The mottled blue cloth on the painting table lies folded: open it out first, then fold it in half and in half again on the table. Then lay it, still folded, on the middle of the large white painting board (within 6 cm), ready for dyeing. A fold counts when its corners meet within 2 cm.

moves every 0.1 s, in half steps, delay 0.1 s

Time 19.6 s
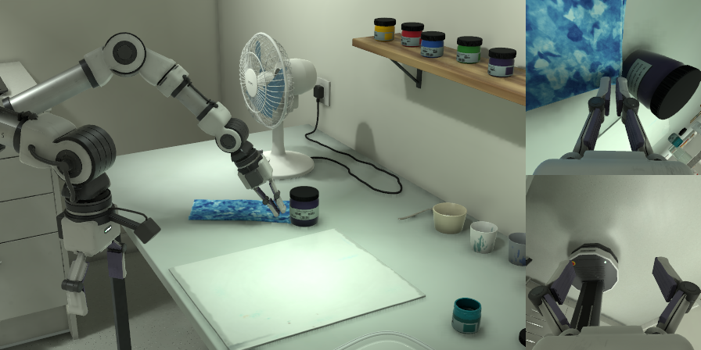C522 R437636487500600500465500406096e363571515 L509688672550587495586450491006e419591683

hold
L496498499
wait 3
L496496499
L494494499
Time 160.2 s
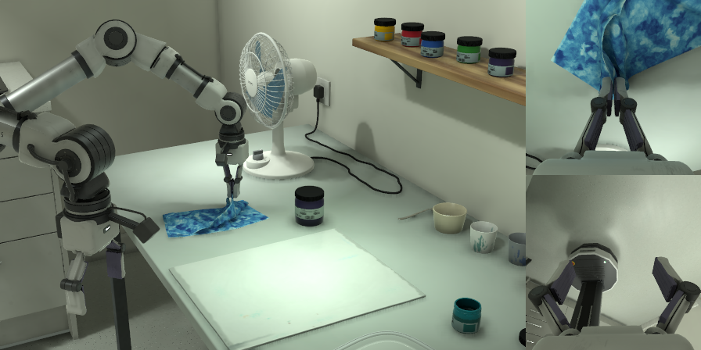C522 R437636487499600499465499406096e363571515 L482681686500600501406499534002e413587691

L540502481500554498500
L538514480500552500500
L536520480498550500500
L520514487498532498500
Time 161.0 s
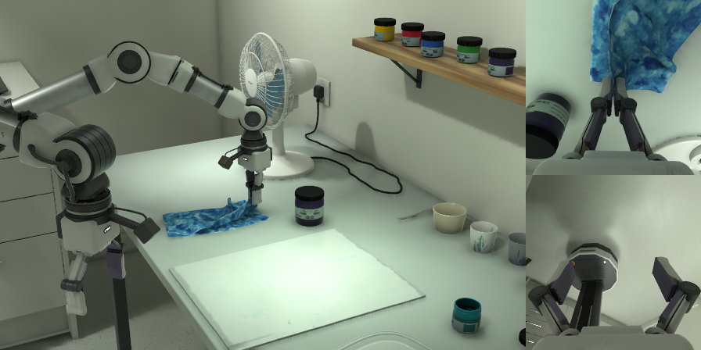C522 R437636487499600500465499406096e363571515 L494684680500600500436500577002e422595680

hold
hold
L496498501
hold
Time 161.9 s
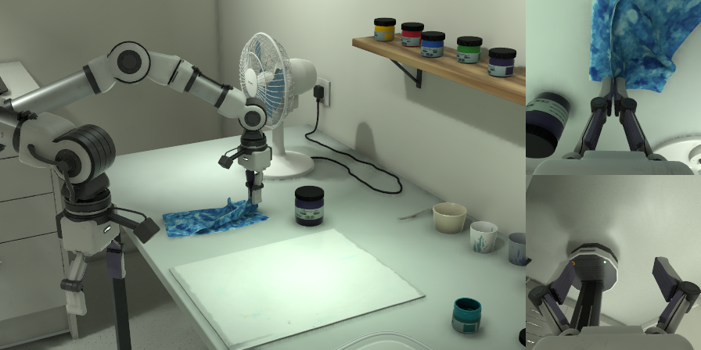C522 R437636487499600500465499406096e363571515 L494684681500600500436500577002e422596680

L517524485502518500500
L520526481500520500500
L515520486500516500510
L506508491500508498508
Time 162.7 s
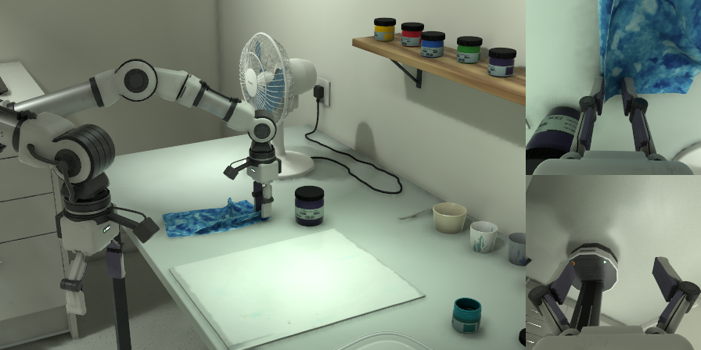C522 R437636487500600500465499406096e363571515 L499690677499600501448499585022e426604674

L513480474
L507460481
L495448503498500500520
L480452533
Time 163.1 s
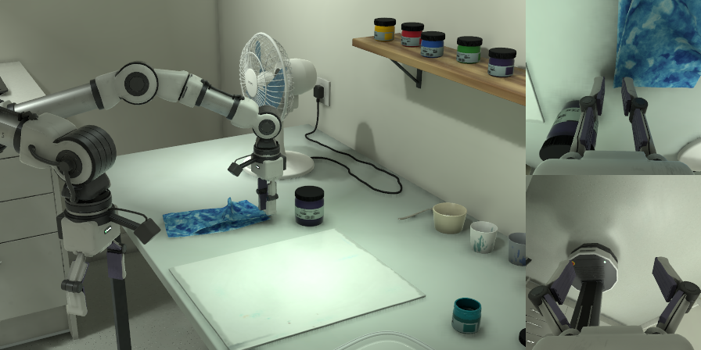C522 R437637487499600500465499406096e363571515 L502684673500600501448499585022e427604670

L466462557500500500540
L457468570
L464478557
L481490529
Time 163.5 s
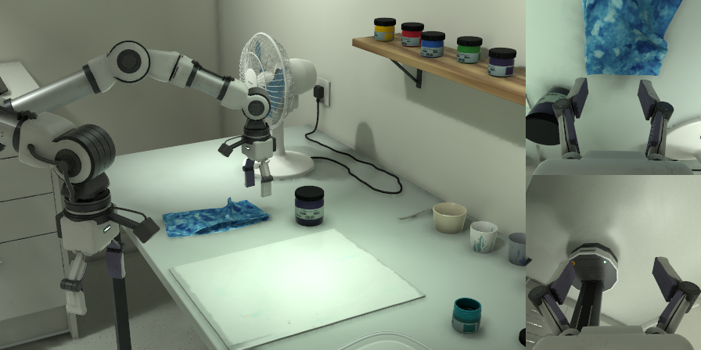C522 R437636487499600500465499406096e363571515 L496678683500600500448500585066e422595680

L493496507
hold
hold
hold
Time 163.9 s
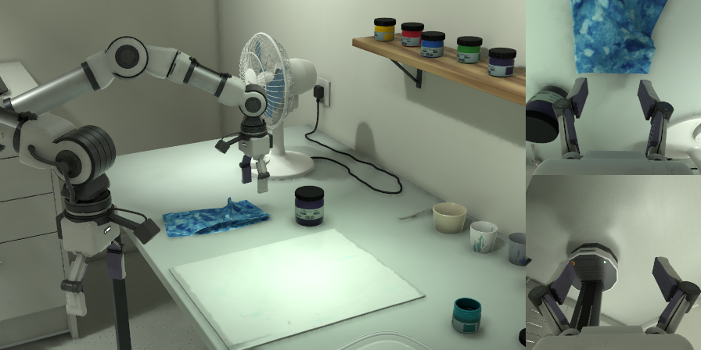C522 R437637487499600500465499406096e363571515 L494677687500600500448500585065e420594683

hold
L496496499
L496496499
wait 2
L489522494500498498496
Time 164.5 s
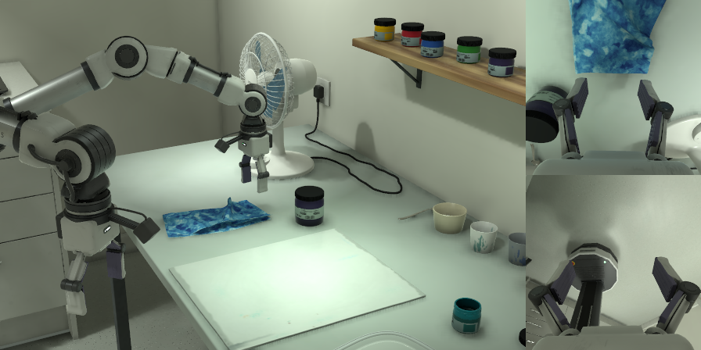C522 R437636487499600500465499406096e363571515 L494676687499600500448499585065e420594684

L482546489500498498495
L484554489
L489548492500498500500
L491542494
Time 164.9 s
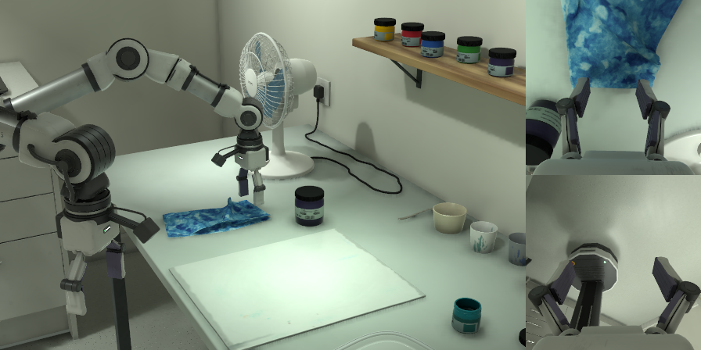C522 R437636487499600500465499406096e363571515 L492686685500600501447500585060e420595684

L494534497
L496518499
L496504499
hold
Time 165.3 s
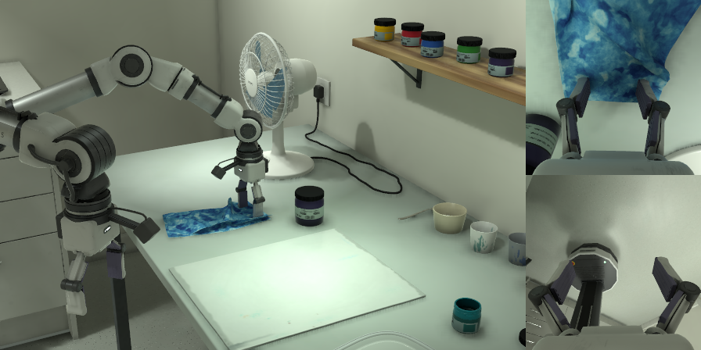C522 R437636487499600500465499406096e363571515 L491692685500600500447499584060e422598683

hold
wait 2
L498498498
hold
L498496498
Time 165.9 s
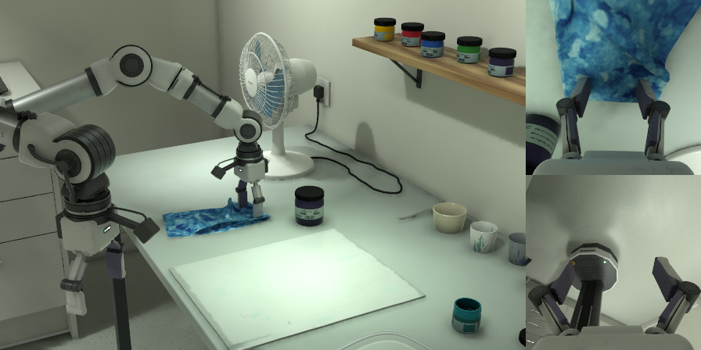C522 R437636487499600500465499406096e363571515 L491692685500600500446500584060e422598683

hold
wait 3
L496500499
L496502499
L498502500
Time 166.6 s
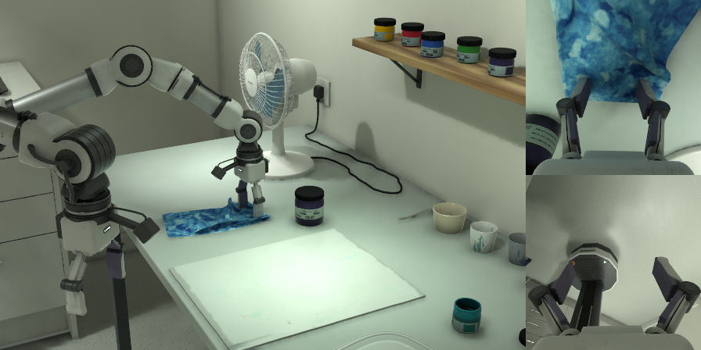C522 R437636487499600500465499406096e363571515 L491693684500600500447500585060e422598683

L498502500
hold
L501502496500504500500
L508502491500512500500
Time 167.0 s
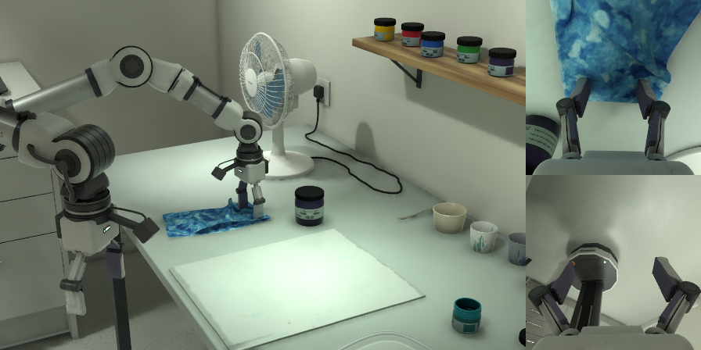C522 R437636487500600500465499406096e363571515 L491693684500600500447500585061e422599683

L512502488500516500500
L517502487500518500500
L517502487500520500500
L514502488500520500500
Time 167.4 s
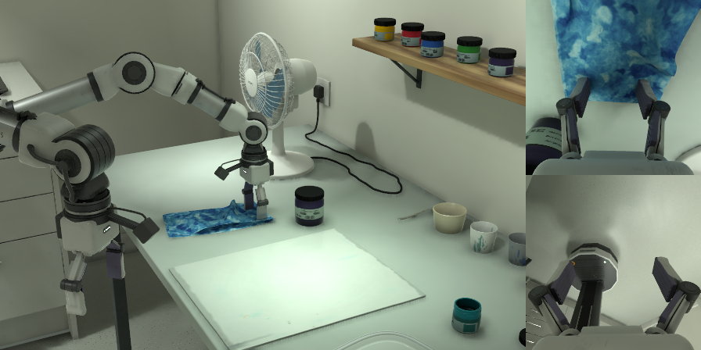C522 R437636487500600500465499406096e363571515 L495693682500600500457500590061e424602680

L514502488500518498500
L517502487498518498500
L512502488498514500500
L505502493500508500500
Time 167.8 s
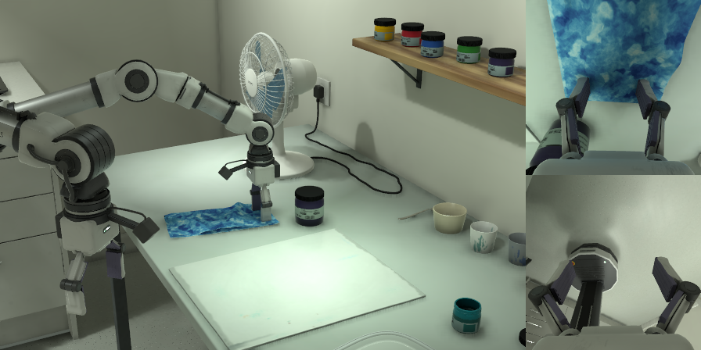C522 R437636487500600500465499406096e363571515 L499693680500600500470500595061e426605676

hold
hold
hold
L494468499
L490438500500496500496
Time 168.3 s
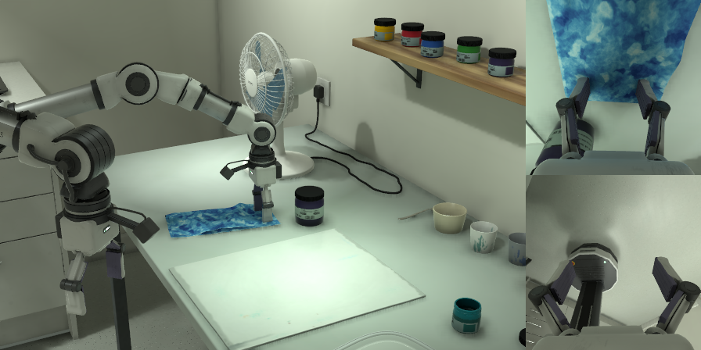C522 R437636487500600500465499406096e363571515 L499693679500600500472500596061e427606675

L484430501500482500500
L473444501500464500492
L467462500500448500500
L463472502500442500496
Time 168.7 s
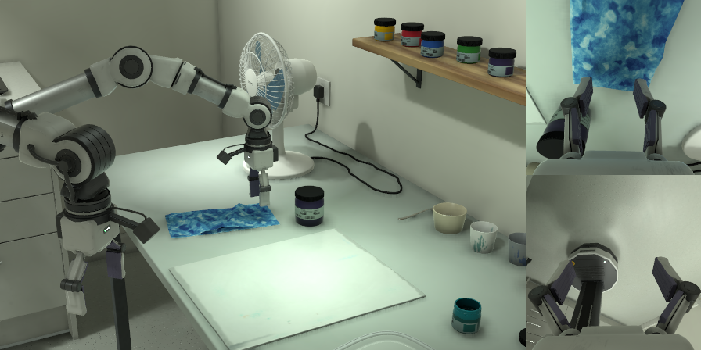C522 R437636487499600500465499406096e363571515 L496681680500600500459500591052e423596678

L459478501500440500500
L457478501500440500495
L459478501500438502500
L459478501500438502496
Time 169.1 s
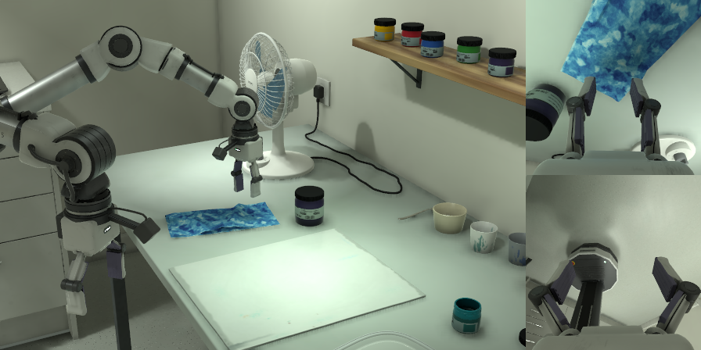C522 R437636487499600500465499406096e363571515 L488676680501600500424501565043e416587684

L459478503500438502500
L459478503500440500496
L459478503500440500500
L457478501500438502495
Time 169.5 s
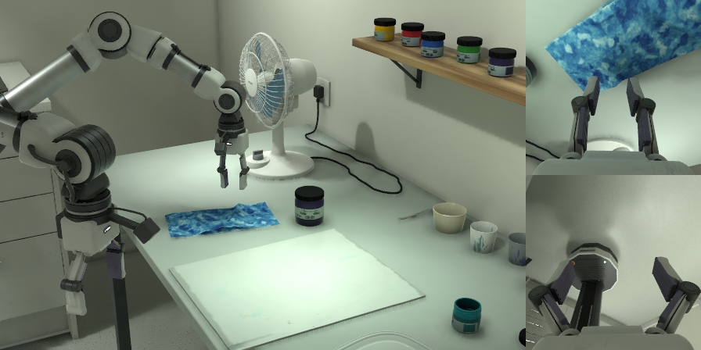C522 R437636487499600500465499406096e363571515 L480672681501600500403501525035e410581691

L457478501500438502500
L461480501500442502500
L475488502500464502500
L490494500
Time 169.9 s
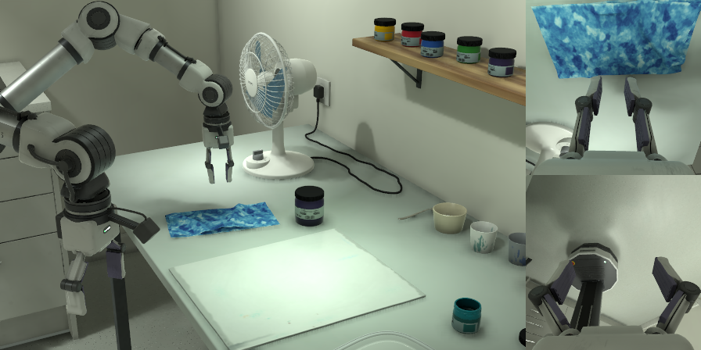C522 R437636487499600500465499406096e363571515 L472668681501600500402501480030e403576697

hold
hold
L500536480
L504570464502500500500
